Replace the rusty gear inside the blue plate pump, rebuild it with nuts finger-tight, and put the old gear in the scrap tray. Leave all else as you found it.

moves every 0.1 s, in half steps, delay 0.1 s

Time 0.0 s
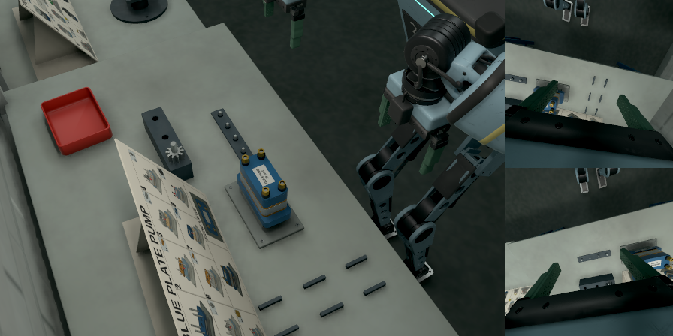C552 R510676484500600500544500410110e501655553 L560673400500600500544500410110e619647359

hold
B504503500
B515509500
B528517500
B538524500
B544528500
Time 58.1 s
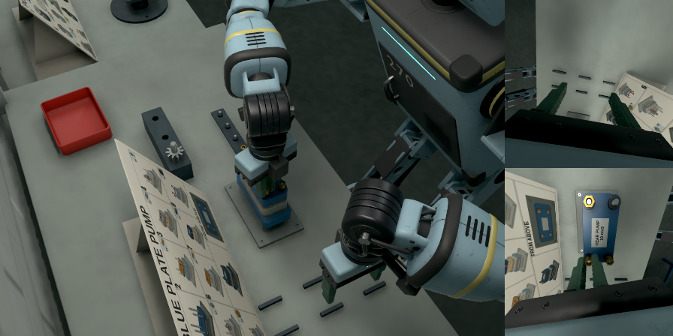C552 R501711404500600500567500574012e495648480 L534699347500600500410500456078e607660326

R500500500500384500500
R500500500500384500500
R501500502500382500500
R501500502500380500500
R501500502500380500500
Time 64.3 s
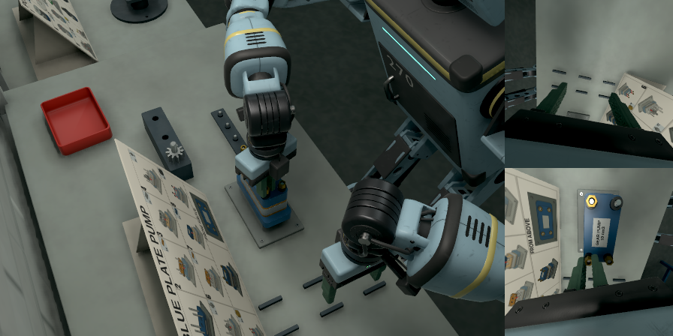C552 R501711403500600500559500580012e495649480 L534699347500600500410500456078e607660326

R501500502500384500500
R501500502500384500500
R499500503500384500500
R501500502500384500500
R501500502500384500500
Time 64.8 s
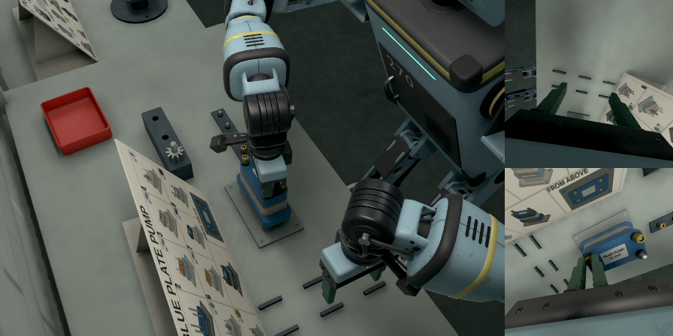C552 R501710404500600500457500590012e494653480 L534699347500600500410500456078e607660326

R501500502500384500500
R501500502500384500500
R501500502500384500500
R501500502500384500500e499502503
R501500502500382500500
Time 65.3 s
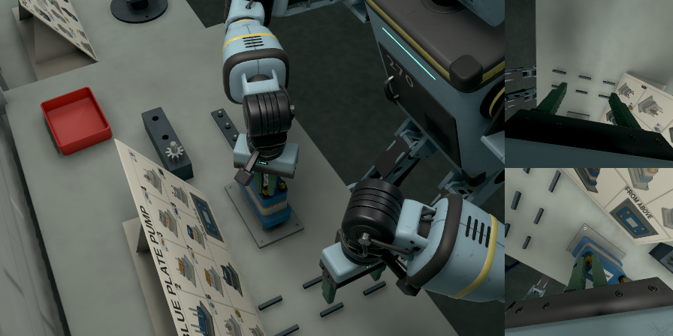C552 R501710403500600500400500503012e494655480 L534699347500600500410500456078e607660326

R501500502500384500500
R501500502500386500500
R500500500500384500500
R500500500500384500500
R498500501500386500500
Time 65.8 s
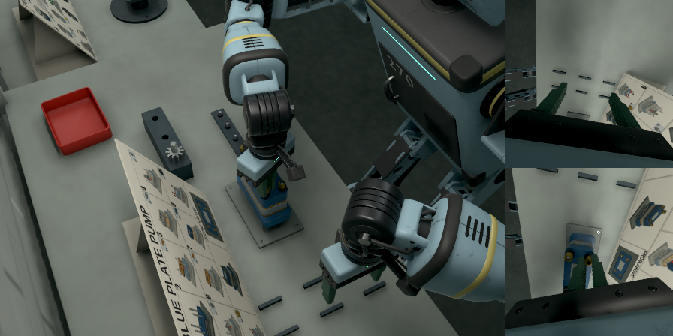C552 R501710403500600500452500412012e494657480 L534699347500600500410500456078e607660326

R499500503500386500500
R499500503501386502500
R499500503501384502500
R501500502500388500500
R501500502500398500500
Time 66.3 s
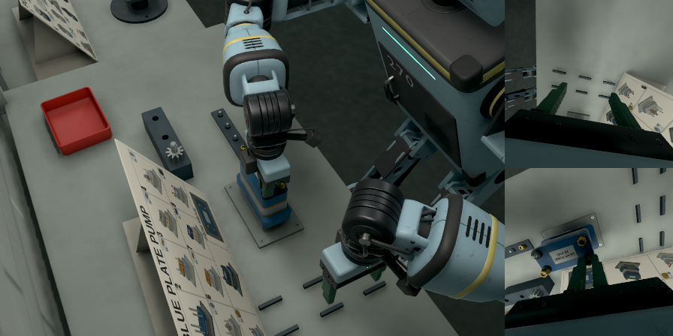C552 R501710403500600499555500417012e493659480 L534699347500600500410500456078e607660326

R501500502500418500500
R501500502502454499500
hold
R501500502500498500500
hold
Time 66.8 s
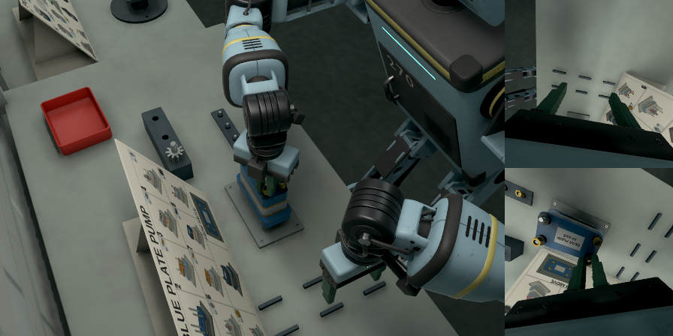C552 R501710403500600500588500453012e493660481 L534699347500600500410500456078e607660326

hold
R500492500
R501484502502504499500
R497472514500516500500
R491466530500534500500
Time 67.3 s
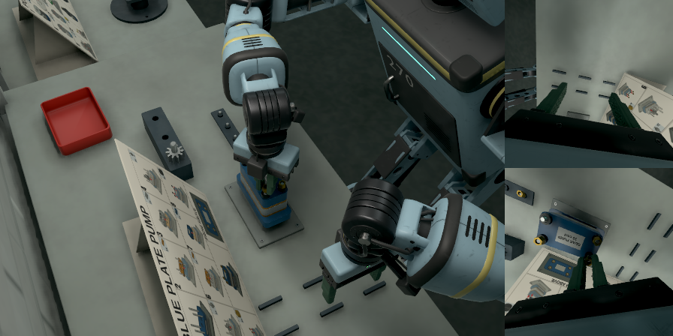C552 R501708404500600500587500451012e493658481 L534699347500600500410500456078e607660326

R481476562500556500500e473478559
R470492595500574500500
R465504612500580500500
R465508619502582499500
R467514622501584497500
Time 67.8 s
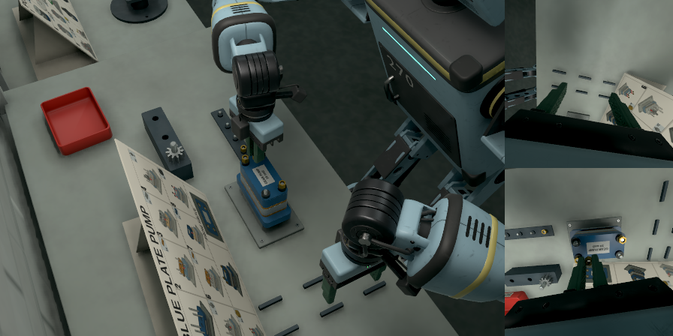C552 R494704426499600499543500410012e484655506 L534699347500600500410500456078e607660326

R469520622501584497500
R469530617502586499500e497508616
R470544608502584499500e504514609
R473566591500584500500e508530592
R481586573500584500500e510540570
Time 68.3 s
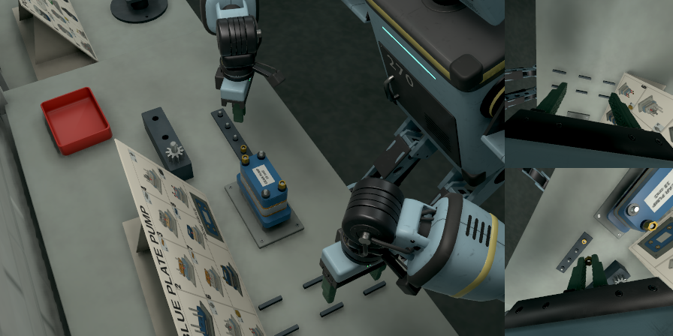C552 R486713458500600500465500406012e484660537 L535699347500600500410500456078e607660326

R488592544502584499500e507540543
R496586517500582500500e503540512
R499566503500582500500e500532500
R500544500500578500500e500522500
R500524500500560500500
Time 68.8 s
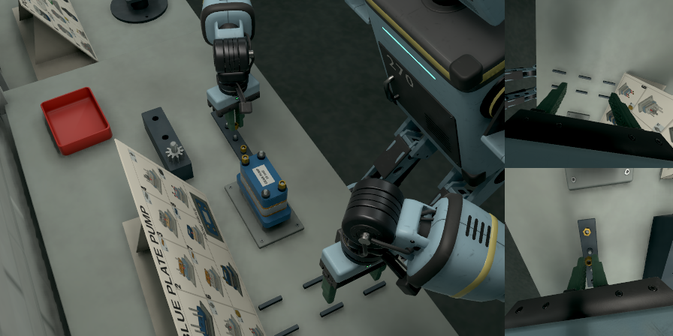C552 R484735466500600500409500459012e485669542 L534699347501600500410500456078e607660326

R500514500501538502500
R500508500500520500500
hold
hold
hold
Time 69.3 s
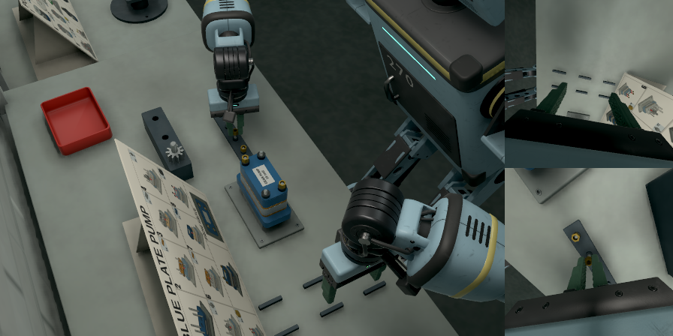C552 R484738466500600500401500484012e485671542 L534699347500600500410500456078e607660326

R500504500
R499508498
R499514498
R499516498
R497512499
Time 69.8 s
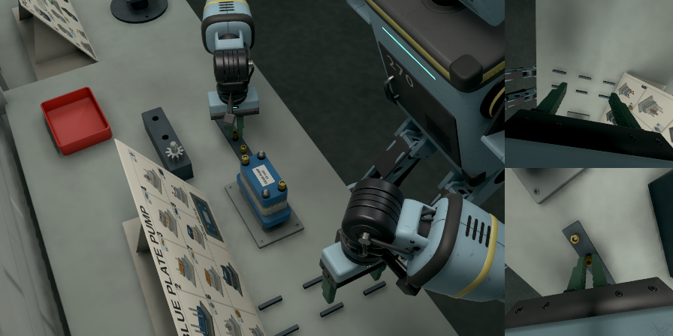C552 R483740466500600500401500484012e485672542 L534699347500600500410500456078e607660326

R498508501
R500504500
hold
hold
R500500500500500500514
R500500500500500500510
